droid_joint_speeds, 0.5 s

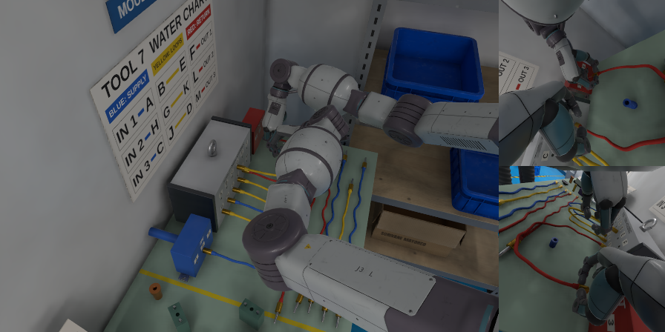R joints 52 29 -17 46 64 -94 -107, 743 -433 37, 9 -9 -99, -12 99 -10, 1, tips 28 42 134, 34 70 135, 9 56 79. L joints 70 -5 -91 76 19 -82 49, 650 -287 105, 23 40 -89, -87 50 0, 12, tips 24 -35 133, 26 -81 136, 9 -54 93. Torso joints 569. Base. Camera 284 456 961, 37 -58 -73, -85 -53 0

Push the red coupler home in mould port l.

[0.00, 0.00, 0.00, -0.01, 0.00, 0.00, 0.00, 1.00, 0.000, 0.000, 0.000, 0.000, 0.000, 0.000, 0.000, 0.000, 0.000, 0.00, 0.00, 0.00, 0.00, 0.00, 0.00, 0.00, 0.89, 0.000, 0.000, 0.000, 0.000, 0.000, 0.000, 0.000, 0.000, 0.000, 0.000, 0.000, 0.000, 0.000]
